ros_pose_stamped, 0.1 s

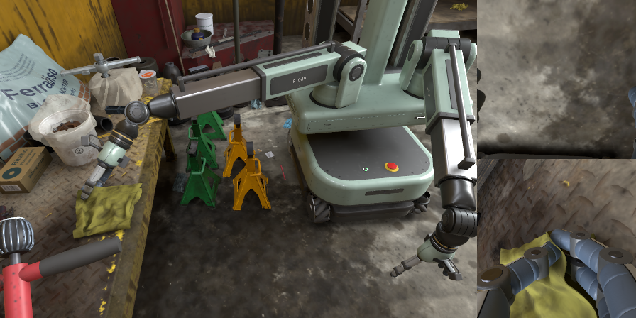R 411 -921 479, 63 -57 -53, -74 -24 -63, 0, tips 0 -4 145, 12 3 148, -12 3 147. L 566 -18 196, 0 0 -100, 0 -100 0, 126, tips 0 75 145, 12 -74 147, -12 -74 147. Camera 916 -546 1024, -73 3 -68, 8 100 -4
right_pose: {position: {x: 0.4112, y: -0.9210, z: 0.4793}, orientation: {x: -0.621, y: 0.617, z: -0.483, w: 0.023}}
right_gripper: {position: 0.0000}
right_thumb: {thumb_x: 0.0000, thumb_y: -0.0040, thumb_z: 0.1451}
right_index: {index_x: 0.0115, index_y: 0.0028, index_z: 0.1476}
right_middle: {middle_x: -0.0115, middle_y: 0.0028, middle_z: 0.1469}
left_pose: {position: {x: 0.5663, y: -0.0182, z: 0.1959}, orientation: {x: -1.000, y: 0.000, z: 0.000, w: 0.001}}
left_gripper: {position: 0.1261}
left_thumb: {thumb_x: 0.0000, thumb_y: 0.0752, thumb_z: 0.1454}
left_index: {index_x: 0.0115, index_y: -0.0741, index_z: 0.1465}
left_middle: {middle_x: -0.0115, middle_y: -0.0741, middle_z: 0.1465}

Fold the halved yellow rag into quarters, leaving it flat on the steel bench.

right_pose: {position: {x: 0.4145, y: -0.9204, z: 0.4818}, orientation: {x: -0.620, y: 0.618, z: -0.483, w: 0.023}}
right_thumb: {thumb_x: 0.0000, thumb_y: 0.0100, thumb_z: 0.1366}
right_index: {index_x: 0.0115, index_y: -0.0102, index_z: 0.1401}
right_middle: {middle_x: -0.0115, middle_y: -0.0077, middle_z: 0.1403}
left_pose: {position: {x: 0.5663, y: -0.0182, z: 0.1958}, orientation: {x: -1.000, y: 0.000, z: 0.000, w: 0.000}}
